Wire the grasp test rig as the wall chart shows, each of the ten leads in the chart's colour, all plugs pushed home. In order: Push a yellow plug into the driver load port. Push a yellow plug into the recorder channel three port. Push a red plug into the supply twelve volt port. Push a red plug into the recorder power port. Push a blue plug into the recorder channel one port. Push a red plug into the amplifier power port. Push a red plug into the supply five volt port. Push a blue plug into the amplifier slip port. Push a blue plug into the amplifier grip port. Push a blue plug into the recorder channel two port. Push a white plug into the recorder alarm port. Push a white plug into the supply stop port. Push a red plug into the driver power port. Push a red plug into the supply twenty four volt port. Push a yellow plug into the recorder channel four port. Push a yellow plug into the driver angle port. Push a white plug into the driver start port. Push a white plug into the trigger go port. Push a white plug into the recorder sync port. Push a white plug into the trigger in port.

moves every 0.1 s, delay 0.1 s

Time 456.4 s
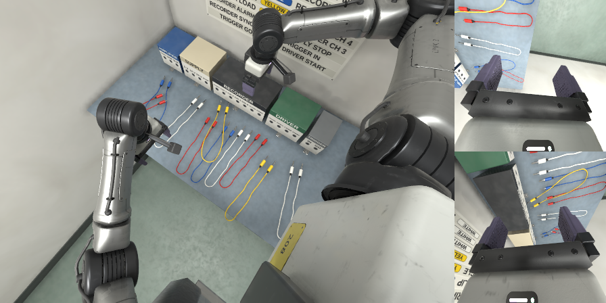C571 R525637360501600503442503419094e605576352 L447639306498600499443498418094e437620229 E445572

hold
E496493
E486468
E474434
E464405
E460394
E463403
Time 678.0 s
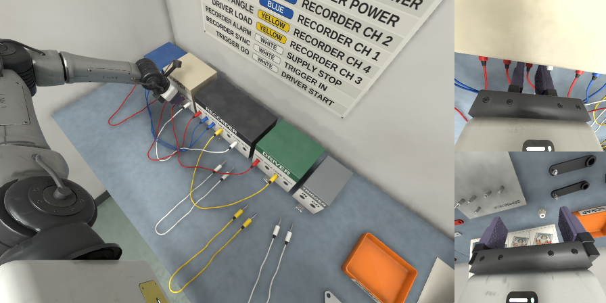C562 R609642183503600499435503576094e582581107 L447657394527593525572498431022e382571336 E550562

L492491491
L489492489
L485494486
L482495482
L486495478
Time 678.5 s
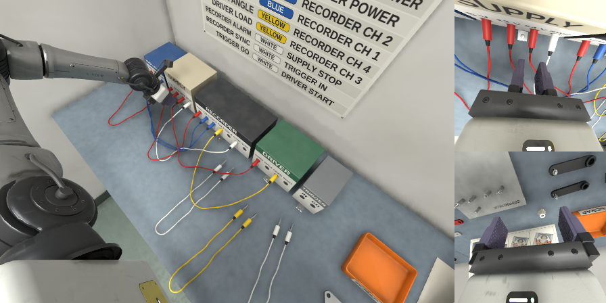C562 R609643183503600499435503576094e582581107 L440653387527593525572498431022e378560332 E550562

L494496475
L505497473
L515499470499500501500
L522499468498501502500
L525498468
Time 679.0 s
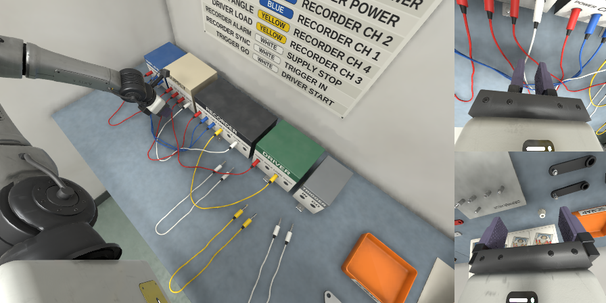C562 R609643183503600499435503576094e582581107 L444651371526594523572498430022e377556330 E550562

L524497468498500501500
L523498468498500501500
L524498468
L525498468499501501500
L525499467498501502500
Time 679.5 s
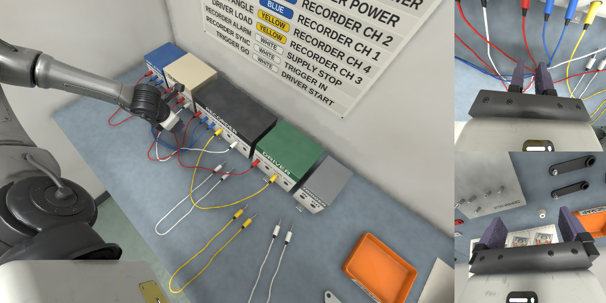C562 R609642183503600499435503576094e582581107 L457650354524595521571498430022e379562332 E550562

L526500467
L526500467499500501500
L524501467499500501500
L524503467498500501500
L523505467498500501500
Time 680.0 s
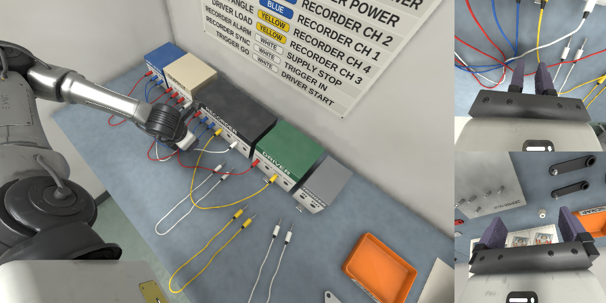C562 R609643183503600499435503576094e582581107 L471650335522596518571497430022e386578338 E550562

L523506467499501501500
L523505466499501502500
L523505465e532539506
L524505465499500501500
L525506466498500501500
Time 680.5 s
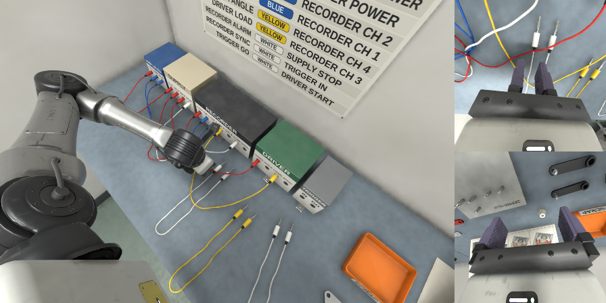C562 R609643183503600499435503576094e582581107 L484653317520597517571498429022e402600341 E550562

L524507467
L523507467499501501500
L522506466499501501500
L522506466499500501500
L523505467499500502500
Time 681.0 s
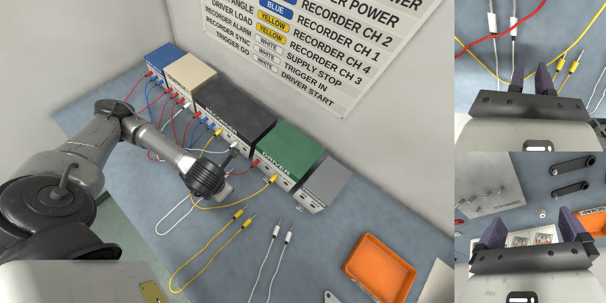C562 R609643183503600498435503576094e582581107 L497657298518597514570497429022e423621337 E550562

L522504469e542524489
L520503473499500501500e539512495
L515503480e533502500
L511504486499500500500e524497503
L506506491e514496502
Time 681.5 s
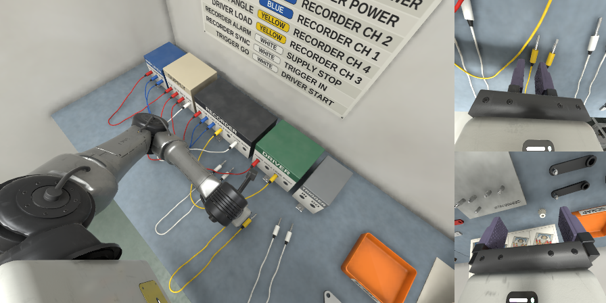C562 R609643183503600499435503576094e582581107 L507659285516598513570498429022e443627335 E550562

L502508495
L500509499
L499509500
L499507500
hold
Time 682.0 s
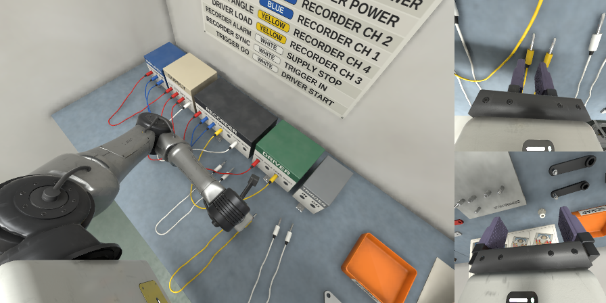C562 R609643183503600499435503576094e582581107 L507663284516598512570497429022e443627334 E550562

hold
hold
L500503500
L500506500
L500508501
L501508501
